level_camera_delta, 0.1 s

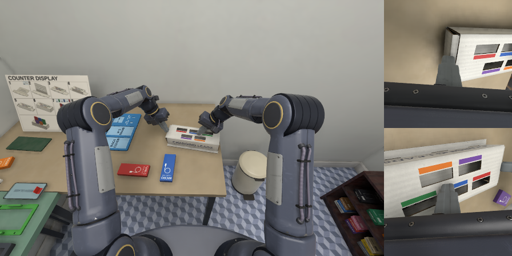R 38 600 526, -53 84 9, -83 -54 14, 0. L -134 608 554, 38 92 -7, 91 -39 -15, 0. Base. Head 2 47. Camera 1466, 0 73 68, 100 0 0

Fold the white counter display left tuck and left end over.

R500509499499500499500 L501504500497500485500 B500500500
